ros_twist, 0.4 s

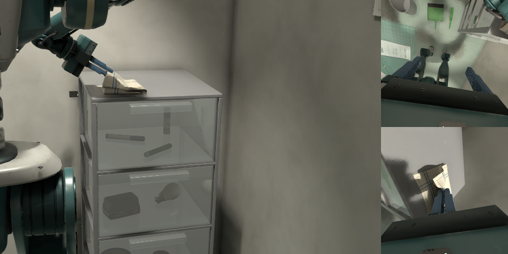R 553 -333 271, 9 -85 -53, 5 -52 85, 4. L 347 -65 467, 0 0 -100, 0 -100 0, 110. Camera -919 -105 564, 91 -30 -29, -31 -95 4

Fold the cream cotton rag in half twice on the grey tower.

right_twist: {linear: {x: 0.012, y: 0.021, z: -0.038}, angular: {x: -0.39, y: -0.04, z: -0.01}}
right_gripper: {position: 0.003}
left_twist: {linear: {x: 0.000, y: 0.000, z: 0.000}, angular: {x: 0.00, y: 0.00, z: 0.00}}
left_gripper: {position: 0.110}
